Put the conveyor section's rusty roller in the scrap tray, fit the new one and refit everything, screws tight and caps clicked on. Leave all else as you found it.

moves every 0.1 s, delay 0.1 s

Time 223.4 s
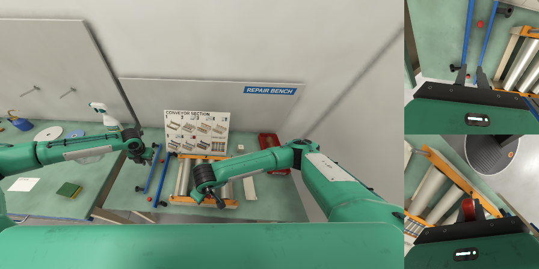C550 R501665297500600500444500417015e591605318 L426664337500600500600500493024e354577288

R501497500500440500500
R501497499500441500500
R500497499500441500500
R500497499500440500500
R500497499500440500500e488468513
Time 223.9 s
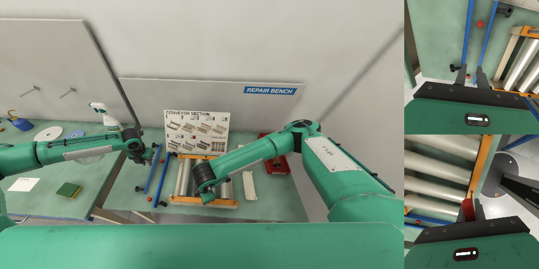C550 R501664298500600500548500412015e587590326 L426664337500600500600500493024e354577287

R500497499500440500500
R500497499500440500500
R500497499500440500500
R500497498500440500500
R500498498500440500500
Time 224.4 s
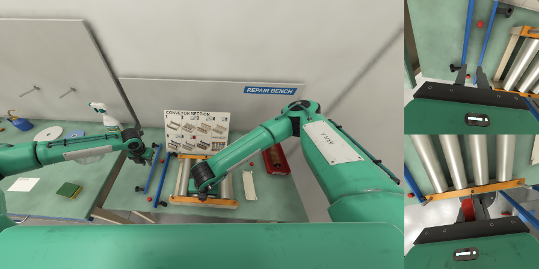C550 R500663298500600500600500504015e580574331 L426664337500600500600500493024e354577287

R500498498500441500500
R500497498500441500500e482469505
R500497498500441500500
R501497498501444500500
R501498498501465500500
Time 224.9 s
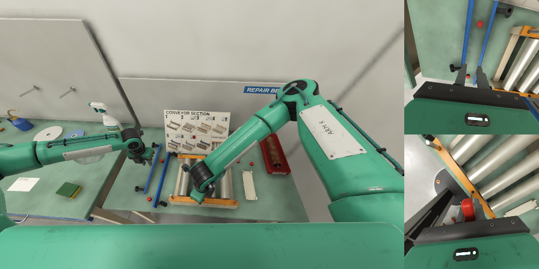C550 R500661297500600500541500591015e570559334 L426664337500600500600500493024e354577287

hold
hold
R502499499500500500500
R501499499
hold
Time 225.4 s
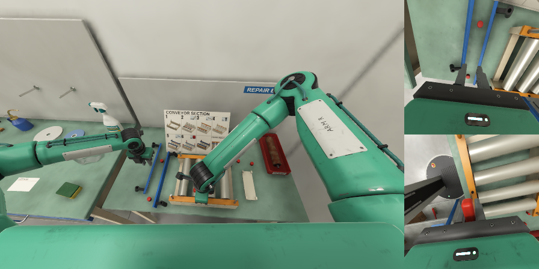C550 R500661297500600500512500599015e567555334 L426664337500600500600500493024e354577287

hold
hold
hold
R504507500
R505513501
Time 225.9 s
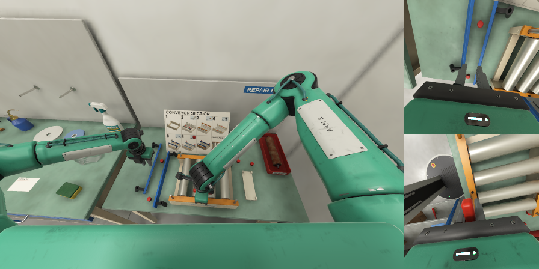C550 R500661297500600500512500599015e567555334 L426664337500600500600500493024e354577287

R504512501
R502507500
R501505499
R501505498
R501506498
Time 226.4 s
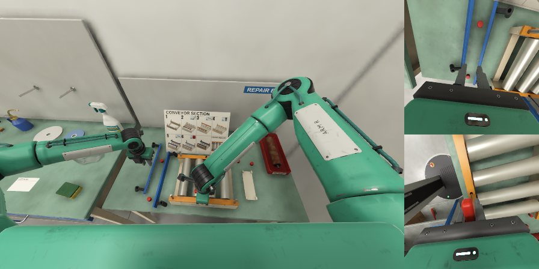C550 R501667298500600500512500599015e568559334 L426664337500600500600500493024e354577287

R501506499
R501504499
hold
hold
R501501499500523500500
R501500500500546500500
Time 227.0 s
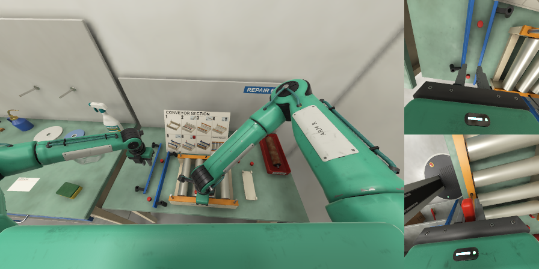C550 R501668298500600500512500599015e567561335 L426664337500600500600500493024e354577288

R501500500500556501500
R501500500500557501500
R501500499500557501500
R501500500500556501500e517525492
R501500500500557500500
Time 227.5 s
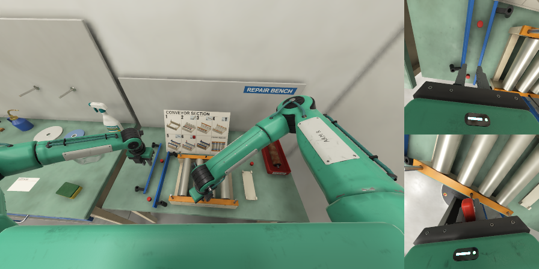C550 R501668298500600500587500549015e577574332 L426664337500600500600500493024e354577287

R501500500500557500500
R501500499501557501500
R501500499501557501500
R501500499500556501500
R501500499500556501500
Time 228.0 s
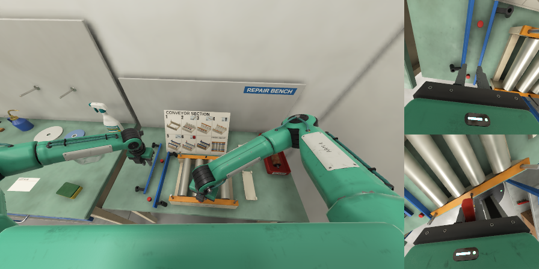C550 R501669298501600500586500449015e585589327 L426664337500600500600500493024e354577287

R501500499500556501500e511525486
R501500499500557501500
R500500499500557501500
R500500499500556501500
R500500499500556501500
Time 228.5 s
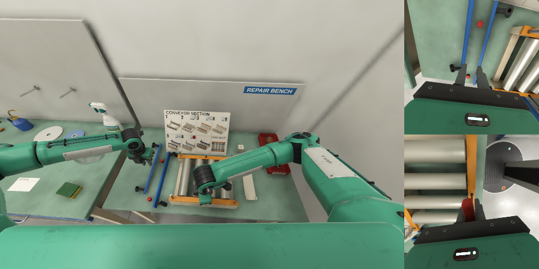C550 R501669298501600500500500400015e590603319 L426664337500600500600500493024e354577288

R500500499501556501500
R500500499501557500500
R500500499500557500500e502525480
R499500499500556501500
R499500499501556501500
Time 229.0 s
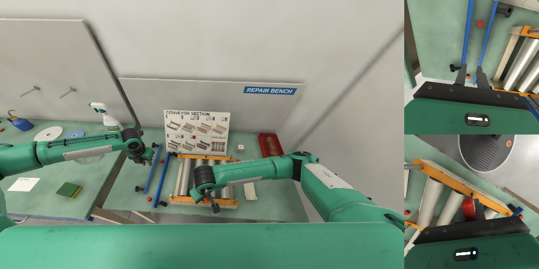C550 R501669298501600500414500449015e593617308 L426664337500600500600500493024e354577288

R499500499501556500500e498523479
R499500499500556500500e498514487
R499500499500556501500e499504497
R499499499500552501500e499506495
R499495499
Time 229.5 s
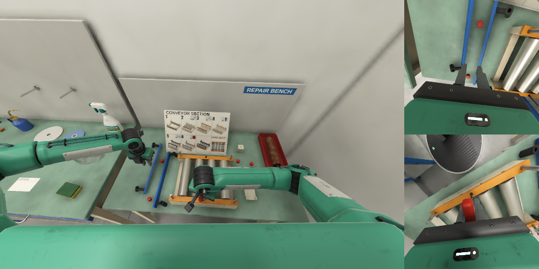C549 R501669298501600500413501549015e592627300 L426664338500600500600500493024e354577288

R499491499500499501500
R500490498500469501500
R502494498500449500500
R502496498500441500500
R502497498500441500500
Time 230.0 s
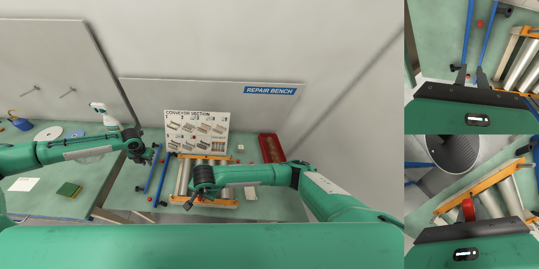C550 R500666297501600500406500533015e592622305 L426664337500600500600500493024e354577288

R502497499500441500500e500468524
R502497499500440500500
R501497499500440500500
R501497499500440500500e497477515
R501497499500440500500
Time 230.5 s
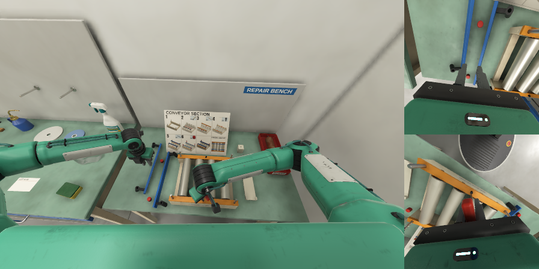C550 R501665297500600501427501432015e591606317 L426664337500600500600500493024e354577287

R501497499500441500500
R501497500500440500500
R500497500500441500500
R500497500500440500500
R500497499500440500500
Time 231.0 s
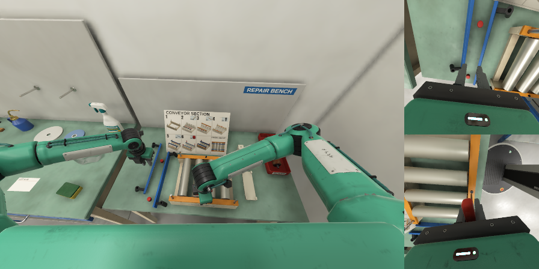C550 R501664298500600501528501404015e588593324 L426664337500600500600500493024e354577287

R500497499500440500500
R500497499500441499500
R500497499500441499500e484469511
R500497499500441500500
R500497498500440500500
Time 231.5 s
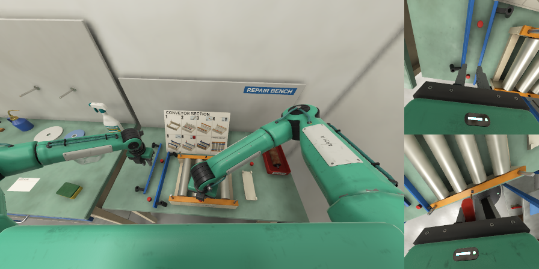C550 R500663298500600501598500481015e581577331 L426664337500600500600500493024e354577287

R500497498500440500500
R500497498500440500500
R500498498500440500500
R500498498500440500500e481472503
R501497498500445500500
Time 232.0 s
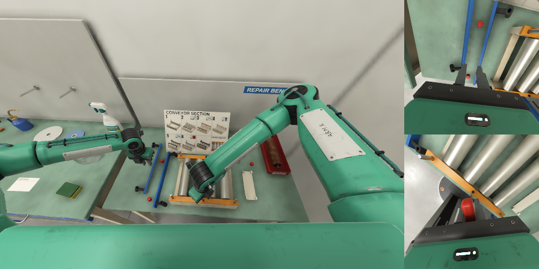C550 R500662297500600500561500580015e572563334 L426664337500600500600500493024e354577287

R501498499500466500500
R501499499500487500500
hold
hold
hold
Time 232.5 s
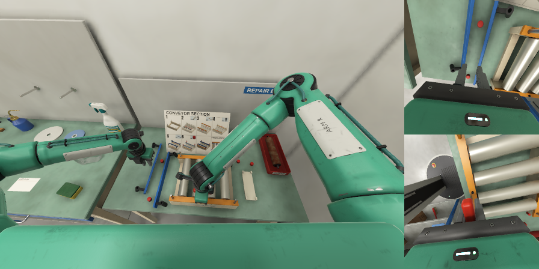C550 R500662297500600500512500599015e568556334 L426664337500600500600500493024e354577288

hold
hold
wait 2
R504506499
R506513500
R505512500
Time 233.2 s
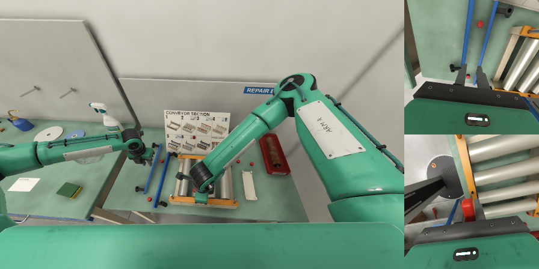C550 R500663297500600500512500599015e568557334 L426664337500600500600500493024e354577287

R503507500
R501505499
R501505499
R501506499
R501507499
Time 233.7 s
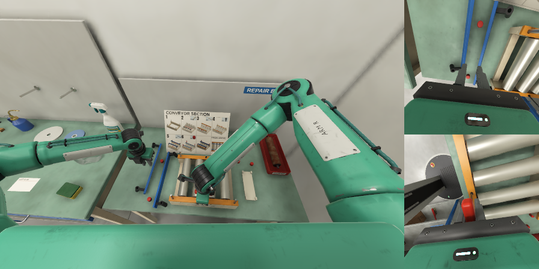C550 R501668298500600500512500599015e568560334 L426664337500600500600500493024e354577287

hold
hold
R501501499500523500500
R501500499500547500500
R501500499500557500500
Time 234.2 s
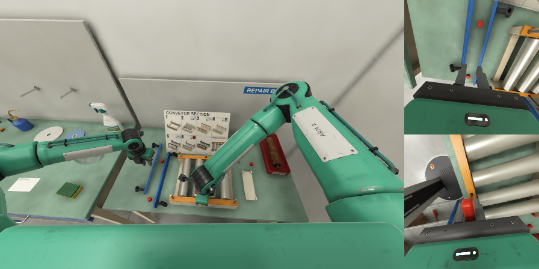C550 R501669298500600500524500597015e569563334 L426664337500600500600500493024e354577288

R501500499500558500500
R501500499500559501500e520525494
R501500500500559501500
R501500500500559500500
R501500500500558500500
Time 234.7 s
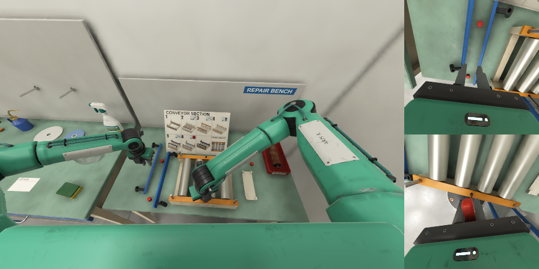C550 R501669298500600500596500526015e579577331 L426664337500600500600500493024e354577287

R501500500501559501500
R501500499501558501500
R502500499500558501500
R502500499500558501500
R501500499500559501500
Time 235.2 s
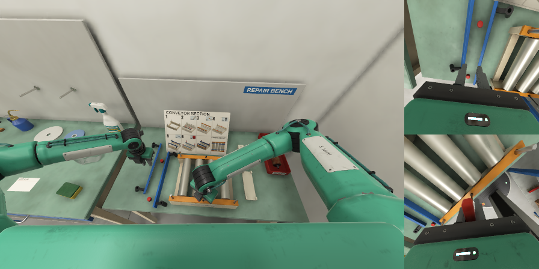C550 R501669298500600500570500429015e587592325 L426664337500600500600500493024e354577287

R501500499500558500500e509526485
R501500499500558500500
R501500498500558501500
R501500498501557501500
R500500498500557501500
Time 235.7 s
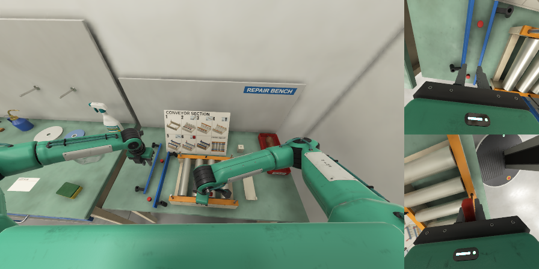C550 R502669298500600500471500404015e592607316 L426664337500600500600500493024e354577287

R500500498500558500500
R499500498500559500500
R499500498500558500500e499526478
R499500499500555501500
R500500499500536501500
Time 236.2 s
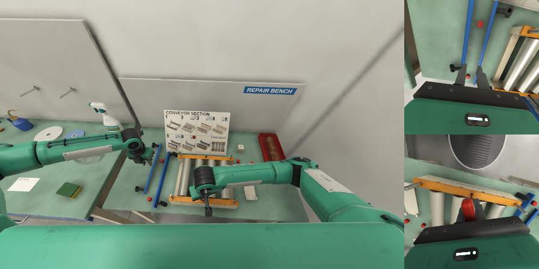C550 R501669297501600500403501477015e593622304 L426664337500600500600500493024e354577287

R500500499501515500500
hold
hold
L503505499500500498500
L505512498500500496500
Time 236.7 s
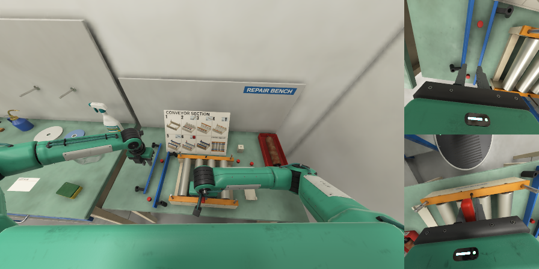C550 R501669297501600500400501507015e592626300 L426664337500600500600500493024e354577288

L508522498500500492500
L512530498500501489500
L514537498499501486500e505516500
L515541497499500485500
L514538498500500486500
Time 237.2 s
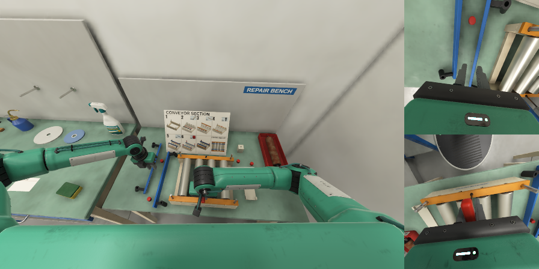C550 R501669297501600500400501508015e592626301 L431677337516599498598484492024e355583287

L512534497500500488500
L509525498500500491500
L506516499500500494500
L504507499500500497500
hold
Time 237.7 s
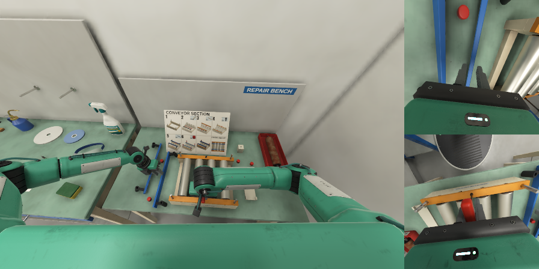C550 R501669297501600500400501508015e592626300 L436693337535594497593465492024e358592285

hold
hold
hold
L503505499
L505512499
L507516499
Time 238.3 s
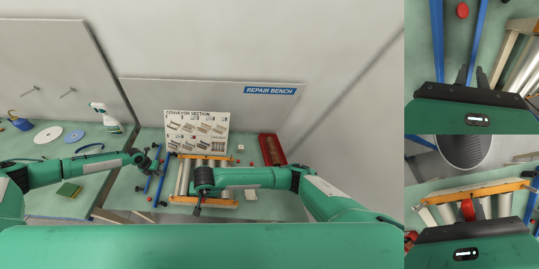C550 R501669297501600500400501507015e592626301 L437696336536593497593464492024e358594286

L506514499
L504508499
L502502499
hold
hold
L500499499500499499476
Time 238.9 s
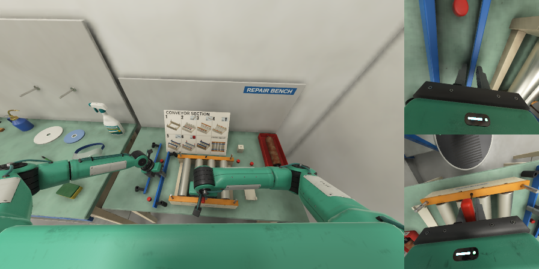C550 R501669297501600500400501507015e592626301 L439701336536593497593464492024e361597287

hold
L500499499500500500500
hold
L501499499
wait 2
R501499499500496501500
R501499499500491501500
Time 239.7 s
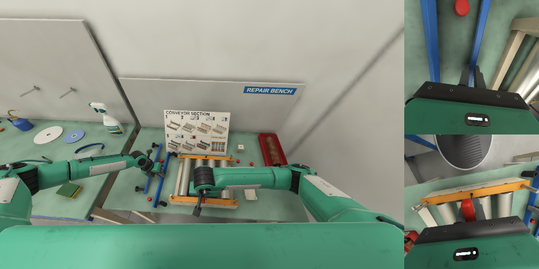C550 R501669297501600500400501507015e592626300 L439701336536593497593463493011e361597287

R501499499500489500500
R500498499500488500500
R500492499500492500500
R501487499500496501500
R501488500501497501500
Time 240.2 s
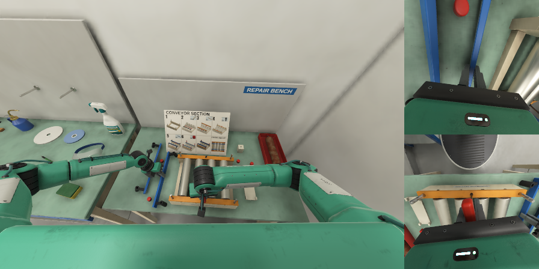C550 R501668297501600500400501490015e592623303 L439701336536593497593463493011e361597287

R502492503501493500500
R501496508500484500500
R501498513500474500500
R502498520500462500500
R502498524500453500500
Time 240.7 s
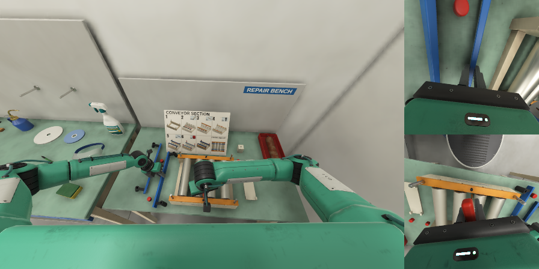C550 R501665301500600500406500467015e593618308 L439701336536593497593463493011e361597287

R502497528500449500500
R502498528500447500500
R502498528500446500500
R502498528500446500500
R502498528500446500500
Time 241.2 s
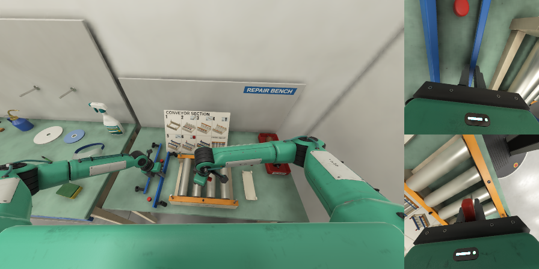C550 R501664315500600500470500405015e594602318 L439701336536593497593463493011e361597287

R502498528500446500500
R502497528500446500500
R502498528500446500500
R502498528500446501500
R502498529501445501500
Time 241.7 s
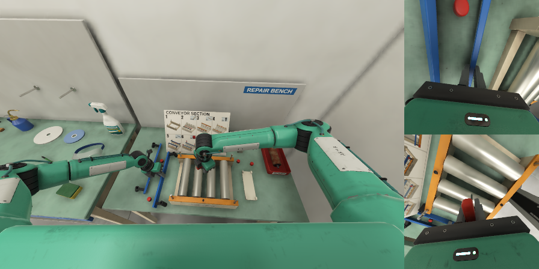C550 R502663331501600500563499422015e592589324 L439701336536593497593463493011e361597287

R503498528501446500500
R502498528500446500500
R502498528500446500500
R502498527501447500500
R502498526501449500500
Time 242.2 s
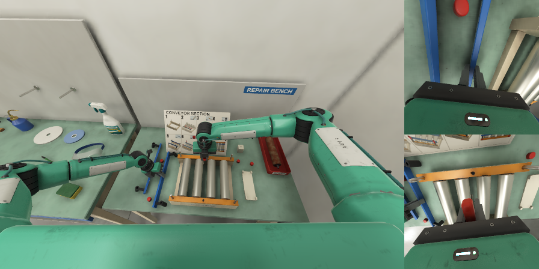C550 R503663347500600500599500511015e589580328 L439701336536593497593463493011e361597286

R502498524500453500500
R502498518500464500500
R501498512501476500500
R501499505501488500500
hold
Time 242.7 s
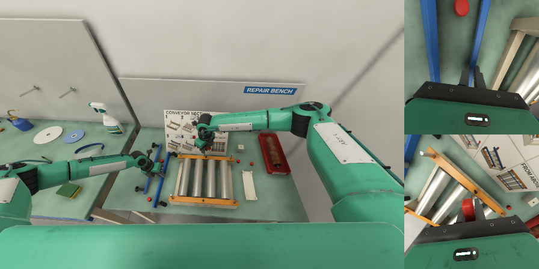C550 R503662358500600500566500575015e586576329 L439701336536593497593463493011e361597286

R502499499500499500500
hold
R501499499
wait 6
R506503501500498500500
R510507504500496500500
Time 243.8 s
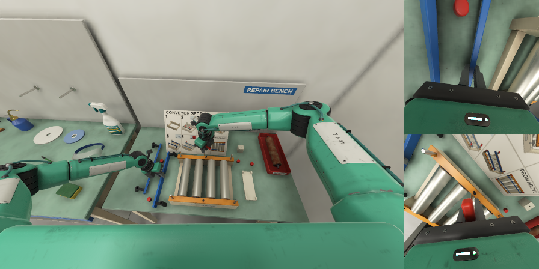C550 R503662359500600500563500577015e586576330 L439701336536593497593463493011e361597286

R509508503
R504506500
R501505499
R500504499
R501505499
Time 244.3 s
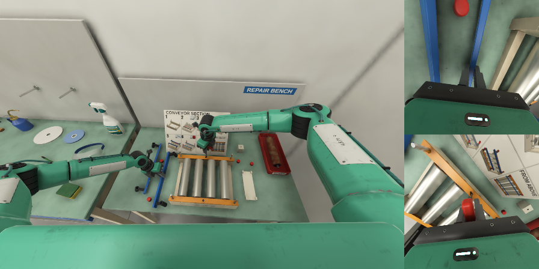C550 R506666360500600500560500580015e587577329 L439701336536593497593463493011e361597286

R501508498
R501506499
hold
R501505498
hold
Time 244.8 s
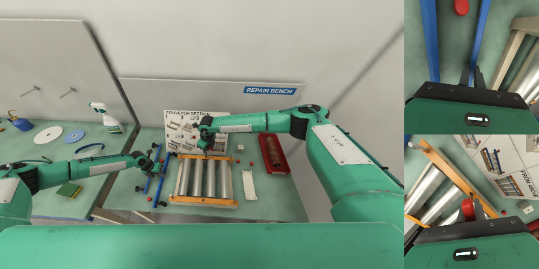C549 R506667361501600500561499580015e586578330 L439701336536593497593463493011e361597287

R501504498500499501500
R501498498500496501500
R500491497500494501500
R497486495500499500500
R495484493500505500500
R496490494
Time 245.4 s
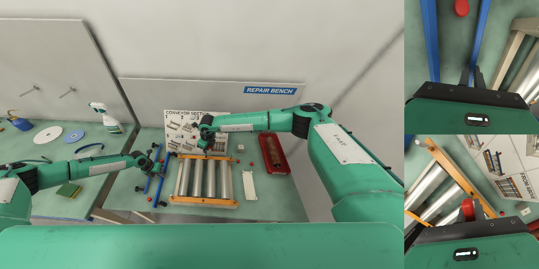C550 R505664359500600500557500582015e587576329 L439701336536593497593463493011e361597286

hold
hold
hold
R501499499
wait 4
R504504502
R507508505
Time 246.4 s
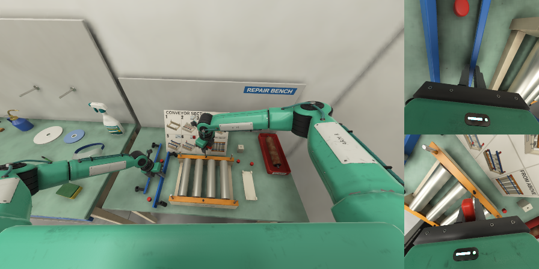C550 R504662358500600500560500580015e587575329 L439701336536593497593463493011e361597286

R506508504
R503506501
R501505499
R501504499
R501505499
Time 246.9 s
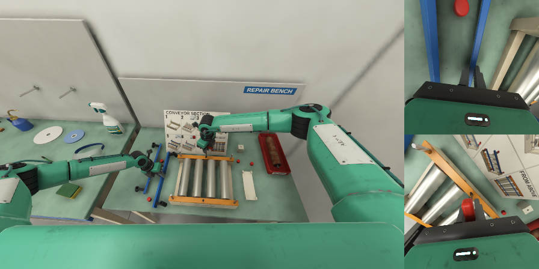C550 R506666360500600500560500580015e587578329 L439701336536593497593463493011e361597286

R501508498
R501508498
hold
hold
R502505499500513500500
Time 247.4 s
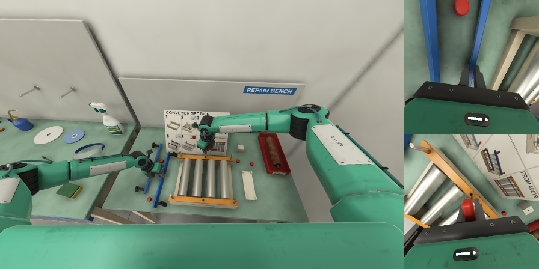C549 R506667361500600500560500580015e586578330 L439701336536593497593463493011e361597287

R502505499500526500500
R502505499500531501500
R502505499500532501500
R502505499500532501500e500505499
R502505499500531500500
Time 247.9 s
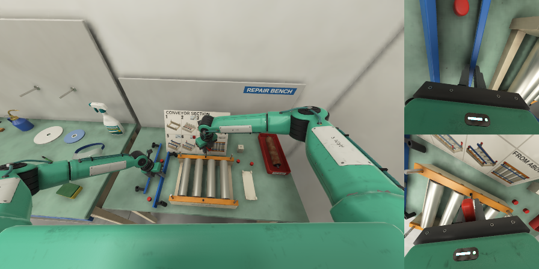C549 R506667361500600500587500549015e587580329 L439701337536593497593463493011e361597287

R502505499500532500500
R502505499500532500500
R503505499500532501500
R503505499500530501500
R502504499501519500500
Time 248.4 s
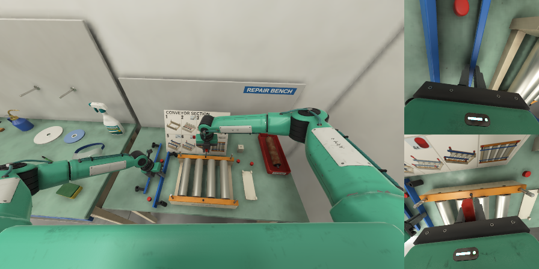C549 R506667361500600500600500494015e587581328 L439701337536593497593463493011e361597287

hold
hold
hold
R502499499500496500500
R502494499500491500500
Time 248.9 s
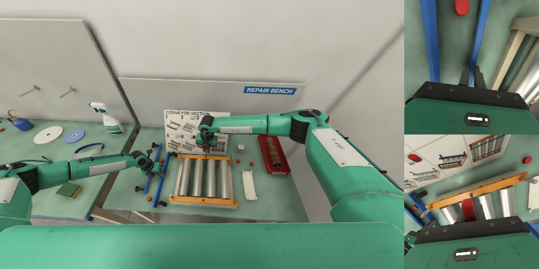C549 R506667361500600500597500477015e588582328 L439701337536593497593463493011e361597287

R501492498500487500500
R499492497500485500500
R499495497500481500500
R499496498500476500500
R499496497500468501500
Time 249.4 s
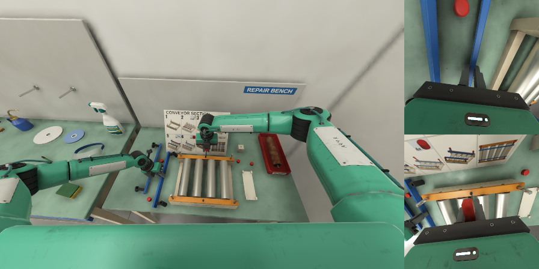C550 R506665360500600500600500502015e588580328 L439701336536593497593463493011e361597286

R498495496500461501500
R498494496500458500500
R497494496501459500500
R498496497500468500500
R499497498500478500500
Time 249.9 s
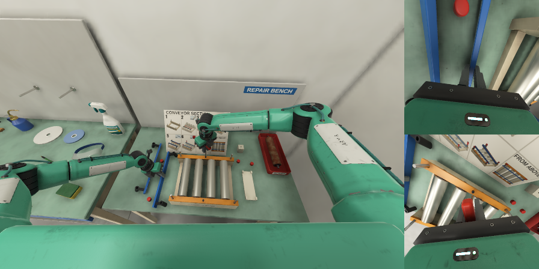C550 R504663359500600500576500565015e587576329 L439701336536593497593463493011e361597286

R500498499500488500500
hold
hold
hold
hold
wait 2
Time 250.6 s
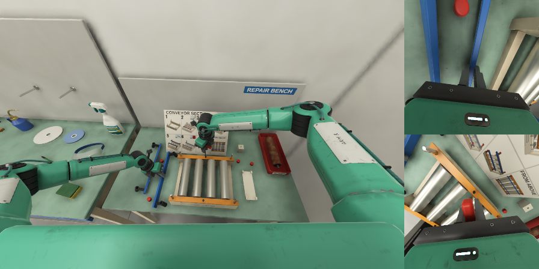C550 R504662359500600500561500580015e586575329 L439701336536593497593463493011e361597286

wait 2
R503503502
R505508505
R504508504
R502506501
R501505499
R501505498
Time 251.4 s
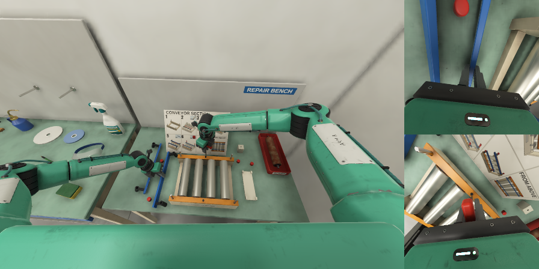C550 R505665360500600500561500580015e586577329 L439701336536593497593464493011e361597286

R501505499
R501506499
hold
hold
hold
